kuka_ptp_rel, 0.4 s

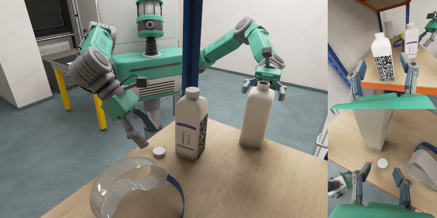R joints 139 -4 -20 56 54 -69 109, 711 -241 1428, 42 48 -77, 74 -67 -1, 56. L joints 134 20 37 75 80 -24 59, 739 88 1496, 65 -76 -4, -75 -66 3, 82. Torso joints 491. Base. Camera 1156 -370 1765, -81 32 -49, 38 93 -2

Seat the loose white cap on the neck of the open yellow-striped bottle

R: PTP_REL {A1 -1.03, A2 0.24, A3 0.04, A4 -2.13, A5 -0.38, A6 -0.85, A7 0.18}
L: PTP_REL {A1 0.26, A2 -1.72, A3 -2.25, A4 -2.32, A5 -3.20, A6 -2.12, A7 3.90}
